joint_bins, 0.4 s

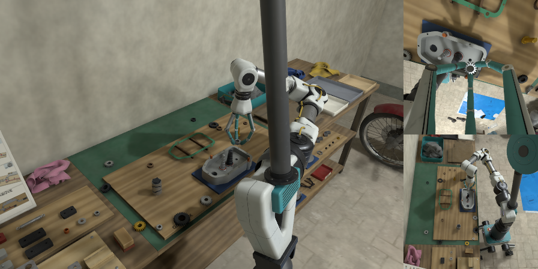R joints 108 82 -66 128 -71 112 -20, 354 -310 133, 0 1 -100, -35 -94 0, 25, tips 0 -19 199, 17 8 198, -16 8 199. Torso joints 181. Base. Camera -138 632 872, 48 -67 -56, -80 -60 3

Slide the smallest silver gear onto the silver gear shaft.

143 96 116 132 135 122 166 14 128 128 128 129 129 129 127 127 128 126 128 128 128
